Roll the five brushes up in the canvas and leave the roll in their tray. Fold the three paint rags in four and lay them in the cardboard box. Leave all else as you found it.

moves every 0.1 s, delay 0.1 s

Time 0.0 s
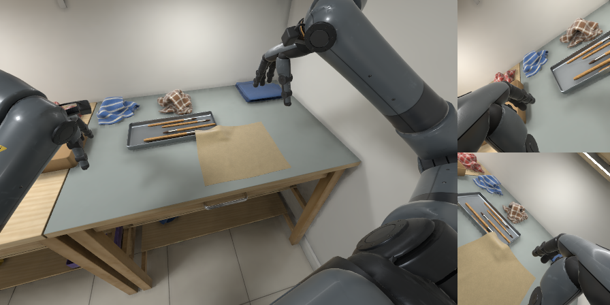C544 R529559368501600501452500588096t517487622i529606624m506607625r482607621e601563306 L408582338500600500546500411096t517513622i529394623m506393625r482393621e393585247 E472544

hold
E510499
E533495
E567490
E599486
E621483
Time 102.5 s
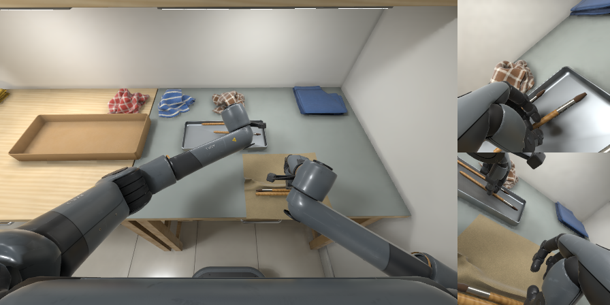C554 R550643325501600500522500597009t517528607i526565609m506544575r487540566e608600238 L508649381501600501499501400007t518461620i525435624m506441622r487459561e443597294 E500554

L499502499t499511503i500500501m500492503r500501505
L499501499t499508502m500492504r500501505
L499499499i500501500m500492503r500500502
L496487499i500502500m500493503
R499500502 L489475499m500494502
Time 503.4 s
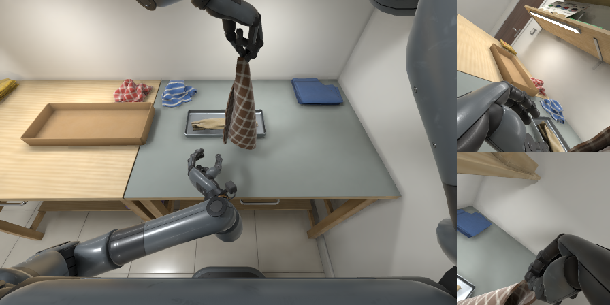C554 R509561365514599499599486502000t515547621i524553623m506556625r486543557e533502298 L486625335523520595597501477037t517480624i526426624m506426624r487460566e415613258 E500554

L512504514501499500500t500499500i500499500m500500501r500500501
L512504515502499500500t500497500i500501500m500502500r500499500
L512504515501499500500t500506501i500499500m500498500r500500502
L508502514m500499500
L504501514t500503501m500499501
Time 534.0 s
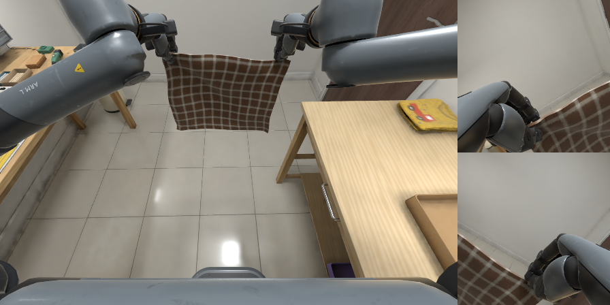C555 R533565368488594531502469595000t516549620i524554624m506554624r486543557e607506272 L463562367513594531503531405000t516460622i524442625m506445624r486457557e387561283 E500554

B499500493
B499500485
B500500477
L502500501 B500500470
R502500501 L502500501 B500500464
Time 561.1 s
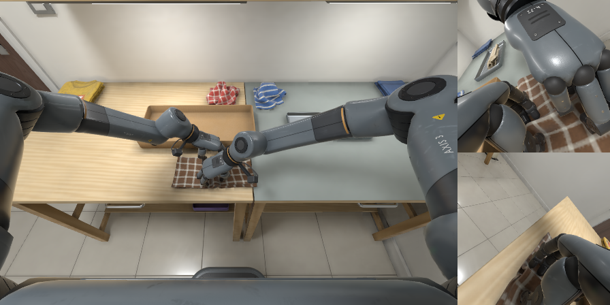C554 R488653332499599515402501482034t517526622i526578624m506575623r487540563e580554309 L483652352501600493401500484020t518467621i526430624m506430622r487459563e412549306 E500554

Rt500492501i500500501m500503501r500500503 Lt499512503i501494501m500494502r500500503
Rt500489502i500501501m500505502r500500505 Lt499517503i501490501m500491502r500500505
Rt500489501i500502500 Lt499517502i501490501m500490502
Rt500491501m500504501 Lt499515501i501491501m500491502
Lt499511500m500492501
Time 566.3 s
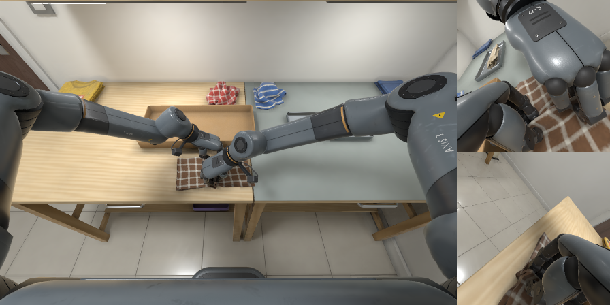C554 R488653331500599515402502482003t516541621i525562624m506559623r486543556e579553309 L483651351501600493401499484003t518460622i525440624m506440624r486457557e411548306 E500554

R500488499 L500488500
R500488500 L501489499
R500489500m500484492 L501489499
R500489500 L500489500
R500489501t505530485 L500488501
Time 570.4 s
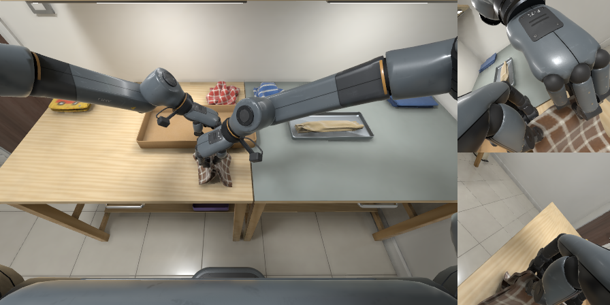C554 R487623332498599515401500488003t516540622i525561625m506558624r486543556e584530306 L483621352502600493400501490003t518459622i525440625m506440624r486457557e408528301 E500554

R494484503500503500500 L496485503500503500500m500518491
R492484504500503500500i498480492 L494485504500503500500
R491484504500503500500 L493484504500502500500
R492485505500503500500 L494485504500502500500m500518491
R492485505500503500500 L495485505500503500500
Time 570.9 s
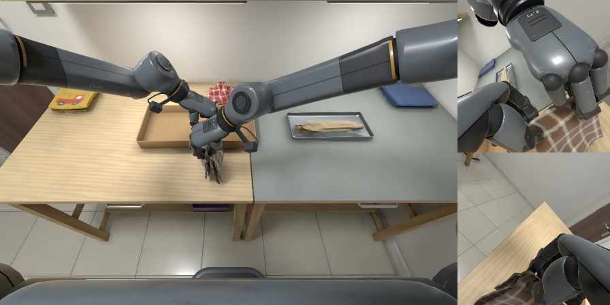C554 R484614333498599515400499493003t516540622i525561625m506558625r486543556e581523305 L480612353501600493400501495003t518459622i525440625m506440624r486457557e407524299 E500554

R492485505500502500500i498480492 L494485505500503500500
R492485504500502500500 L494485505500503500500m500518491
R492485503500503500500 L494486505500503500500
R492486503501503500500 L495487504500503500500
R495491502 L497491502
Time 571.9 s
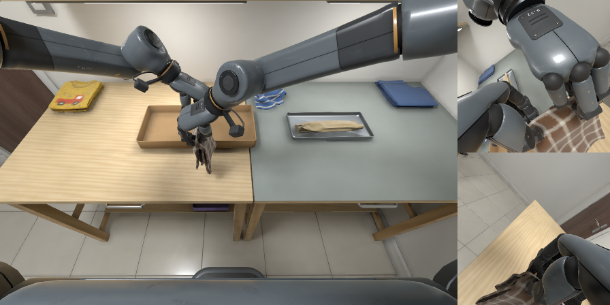C554 R478604336499599515400499500003t515540622i525560625m506558625r486543556e576516304 L477602357501600493400501502003t519460622i525440625m506440625r486457557e407520298 E500554

B508500500
B522500500
B536500499
B546500499
B550500499
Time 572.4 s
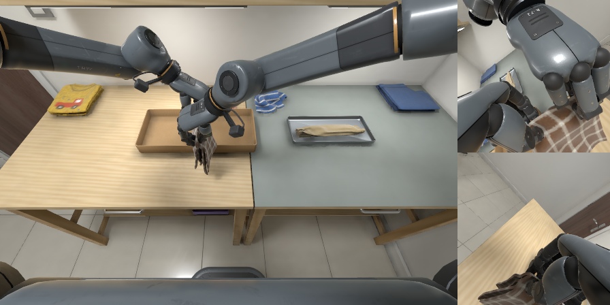C554 R478603337499599516400499500003t515540622i525560625m506558625r486543556e576516306 L477601357501600494400501502003t519460622i525440625m506440625r486457557e407520300 E500554

R500501502499500500500 B548500499
B539500499
B525500499
B510500500
hold
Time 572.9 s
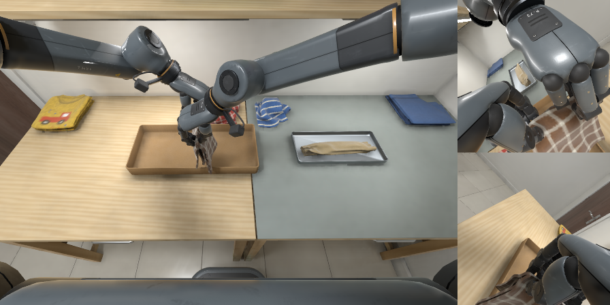C555 R478605336499599514400499500003t515540622i525560625m506558625r486543556e577516302 L477603356501600492400501502003t519460622i525440625m506440625r486457557e407520296 E500554

hold
hold
hold
hold
hold
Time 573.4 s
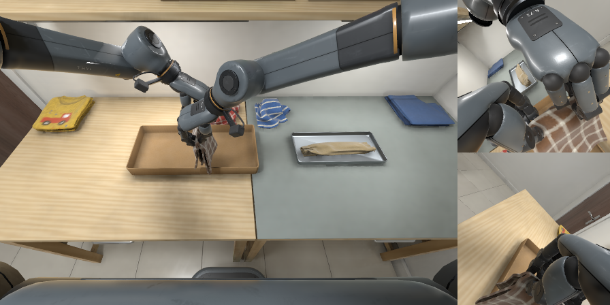C554 R478604336499599515400499500003t515540622i525560625m506558625r486543556e577516304 L477602357501600493400501502003t519460622i525440625m506440625r486457557e407520298 E500554

hold
hold
hold
hold
hold
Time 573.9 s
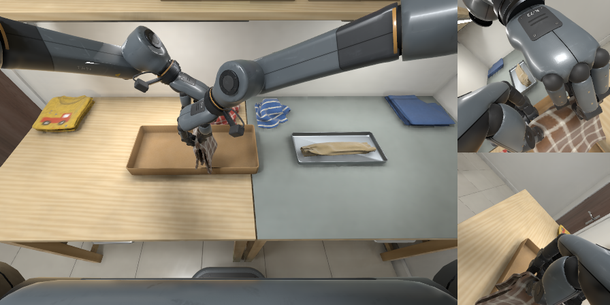C554 R478604336499599515400499500003t515540622i525560625m506558625r486543556e577516304 L477602357501600493400501502003t519460622i525440625m506440625r486457557e407520298 E500554

hold
hold
hold
hold
hold
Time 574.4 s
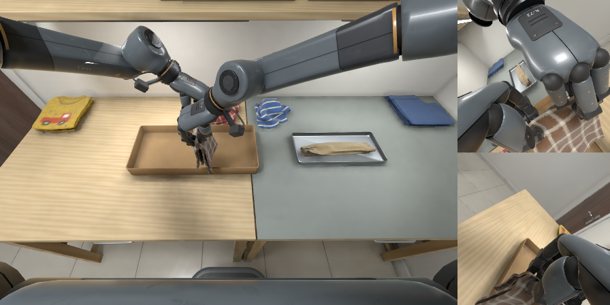C554 R478604336499599515400499500003t515540622i525560625m506558625r486543556e577516304 L477602357501600493400501502003t519460622i525440625m506440625r486457557e407520298 E500554

hold
R486500509500501501500 L488501508500501501500
R473501518500501503500 L476502517500501503500
R467503522500501503500 L469504522499502503500
R468505522500502503500 L468504523499502503500t503468483
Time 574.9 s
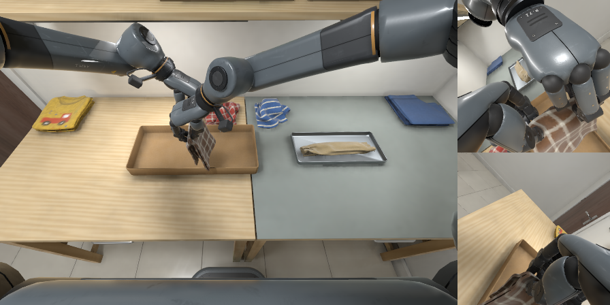C554 R471604341497599515400497500003t515540622i525560625m506558625r486543556e572519307 L470603362498600493400498503003t519460622i525440625m506441625r486457557e407521299 E500554

R504500499500500500500 L501500500500501500500
L501501500
hold
hold
hold
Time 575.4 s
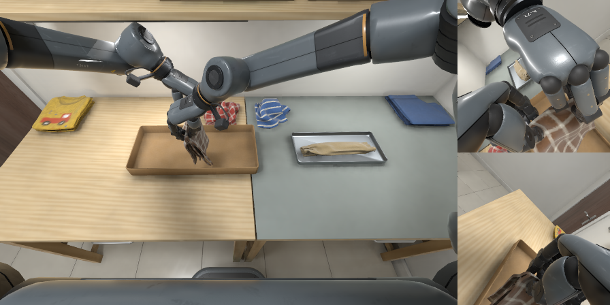C554 R470605342497599515400496501003t515540622i525560625m506558625r486543556e570520308 L470603362498600493400498504003t519459622i525440625m506441625r486457557e407522299 E500554

hold
hold
L501499499
hold
hold
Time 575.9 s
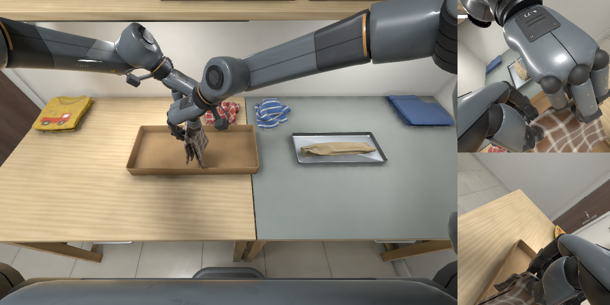C554 R470605342497599515400497501003t515540622i525560625m506558625r486543556e570520308 L470603362498600493400498504003t519459622i525440625m506440625r486457557e407522299 E500554

hold
hold
hold
hold
hold
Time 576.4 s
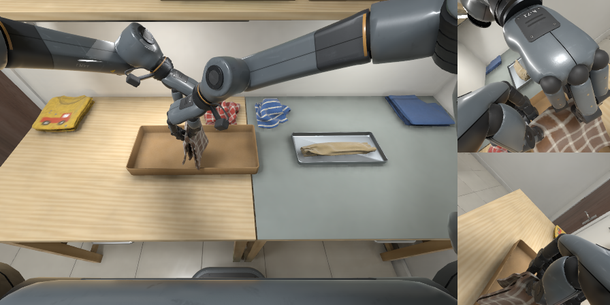C554 R470605342497599515400497501003t515540622i525560625m506558625r486543556e571520308 L470603362498600493400498504003t519459622i525440625m506440625r486457557e407522299 E500554

hold
hold
hold
hold
hold
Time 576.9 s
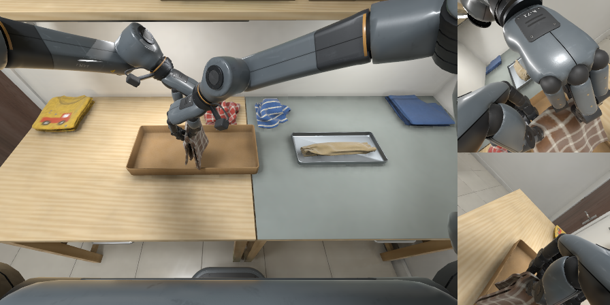C554 R471605342497599515400497501003t515540622i525560625m506558625r486543556e571520308 L470603362498600493400498504003t519459622i525440625m506440625r486457557e407522299 E500554

hold
hold
hold
hold
hold
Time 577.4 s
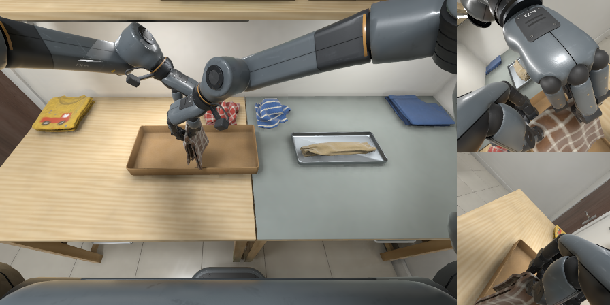C554 R471605342497599515400497501003t515540622i525560625m506558625r486543556e571520308 L470603362498600493400498504003t519459622i525440625m506440625r486457557e407522299 E500554

hold
hold
hold
hold
hold
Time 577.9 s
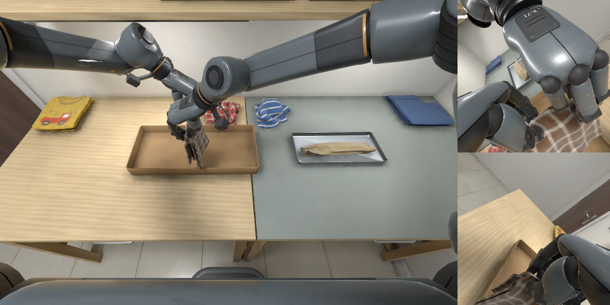C554 R471605342497599515400497501003t515540622i525560625m506558625r486543556e571520308 L470603362498600493400498504003t519459622i525440625m506440625r486457557e407522299 E500554

hold
hold
hold
E503488
E509462
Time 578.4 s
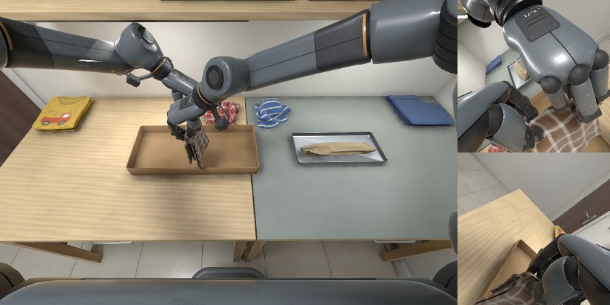C554 R471605342497599515400497501003t515540622i525560625m506558625r486543556e571520308 L470603362498600493400498504003t519459622i525440625m506440625r486457557e407522299 E500554

E517428
E523400
E526387
E525394
E519420
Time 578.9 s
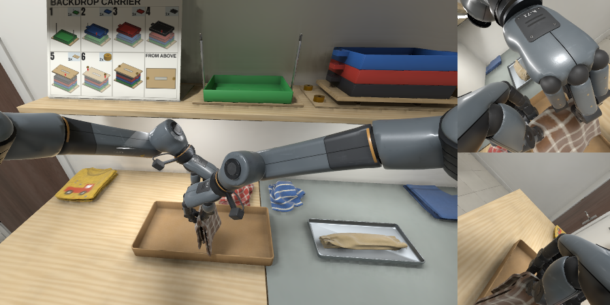C530 R482614339498599515401497511003t515540622i525560625m506558625r486543556e578529295 L483612359497600493401498514003t519459622i525440625m506440625r486457557e415531303 E506530

hold
hold
hold
hold
hold
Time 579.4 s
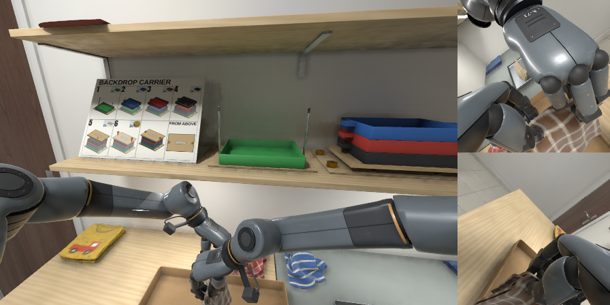C517 R488619339499599515401497516003t515540622i525560625m506558625r486543556e581534291 L490617359497600493402498519003t519459622i525440625m506440625r486457557e419536307 E509517

hold
hold
E498507
E493529
E485562
E478593
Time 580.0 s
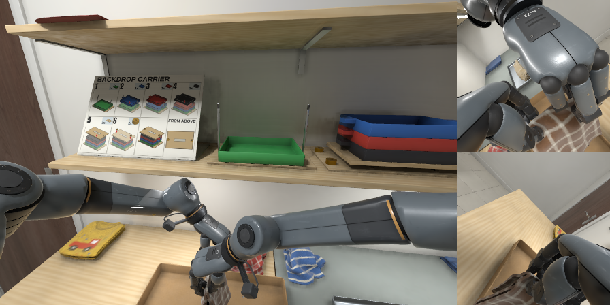C519 R487618339499599515401497515003t515540622i525560625m506558625r486543556e581534291 L489617359497600493402498518003t519459622i525440625m506440625r486457557e418536306 E508519

E474612
E475610
E480589
E487555
hold
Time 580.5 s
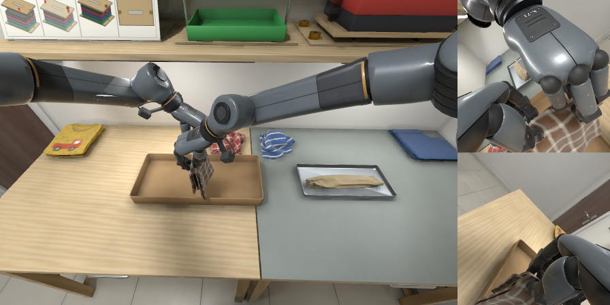C549 R473607341497599515400497503003t515540622i525560625m506558625r486543556e572522305 L473605361498600493400498506003t519459622i525440625m506440625r486457557e409524300 E501549

hold
hold
hold
hold
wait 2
Le505493500
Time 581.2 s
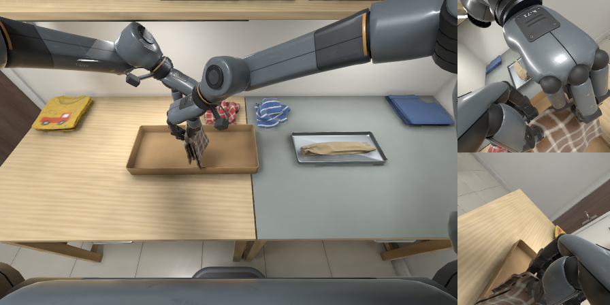C554 R470605342497599515400497500003t515540622i525560625m506558625r486543556e570520308 L470603362498600493400498504003t519459622i525440625m506440625r486457557e407522299 E500554

Le510487501
Le512485501
R501500499500500499500 Le511487501
R504501498500501495500 L504501499500500496500
R508501496500501491500 L508502497500501492500e490512499
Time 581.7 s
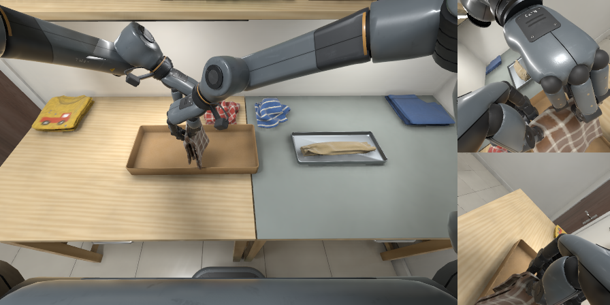C554 R471605342498599514400498501003t515540622i525560625m506558625r486543556e570520308 L470603362499600493400499504003t519459622i525440625m506440625r486457557e411517299 E500554

R510502495500501489500 L509503496500501490500e483521498
R510502495500502488500 L510502496500501489500i498519492m500519490e484522498
R515501500500501488500t506532483 L514502501500500488500
R522501506500500488500 L519503506500500487500
R526503510500500487500i498480492 L523503509500500487500
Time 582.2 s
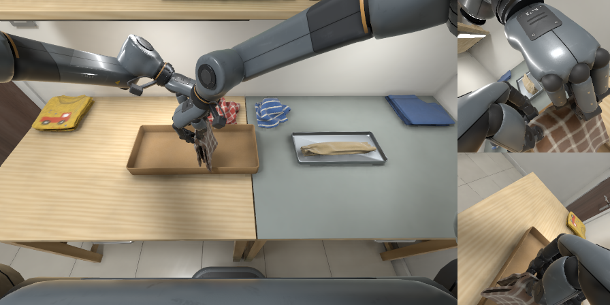C554 R479605341518597515402518503002t515540622i525560625m506558624r486543556e564510305 L477604361518598493402519505002t519459622i525440625m506440625r486457557e406525299 E500554

R526504510500500487500 L524504510500500487500
R524503509500500487500 L523503509500500487500
R522502508500500488500m500482491 L521502509500500488500
R519502509500500490500 L519501509500500491500
R516503509500500494500t507533483 L517502509500500494500
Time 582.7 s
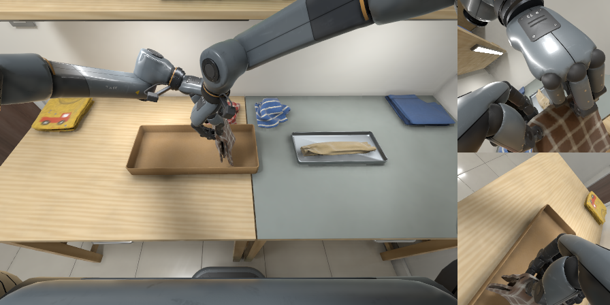C554 R492607346539591514408540503002t515539622i525559625m506557624r486543556e560506303 L489606366540591492409540505002t519458622i525439625m506439626r486457557e409537304 E500554

R514503510500500496500 L516503510501500496500
R513503509500500496500 L515503510501500496500
R513503509500500496500 L514503510500499496500
R513503509500500496500t506534482i498480491 L514503509500499497500
R514503509500500496500 L515502508500500497500
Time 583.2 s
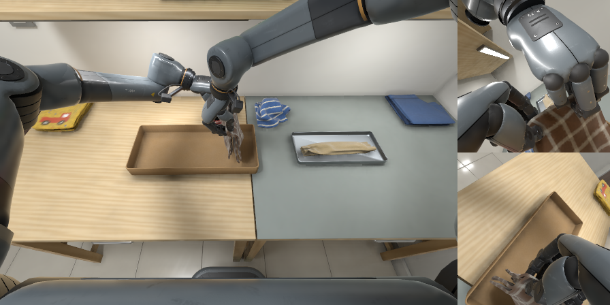C554 R500609351547587514412547502002t515539623i525559625m506557625r486543556e559507304 L498608371547588492412547505002t519458622i525439625m506439626r486457557e415544307 E500554

R514503509501500497500 L515503508500500496500
R512505505501500498500 L512507505
R509509502 L509509502501500499500
R508511500 L508510500
R507510499 L508511500
